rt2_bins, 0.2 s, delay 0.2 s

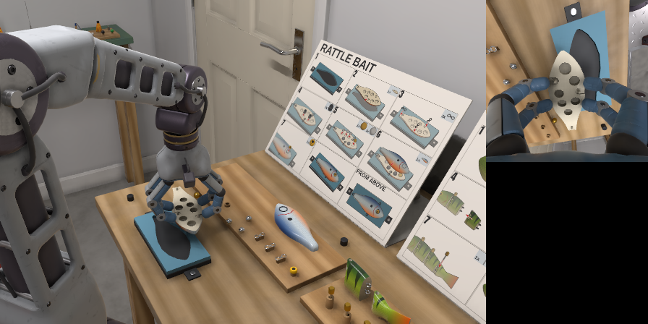R 565 184 51, 1 0 -100, -97 25 -1, 46, tips 18 -31 133, 18 30 130, -18 30 130, -18 -30 131. Camera 292 -506 589, 43 75 -50, 87 -49 0

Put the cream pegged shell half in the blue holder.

0 121 125 121 128 127 139 193 128 128 128 128 128 128 128 128 128 128 128 128
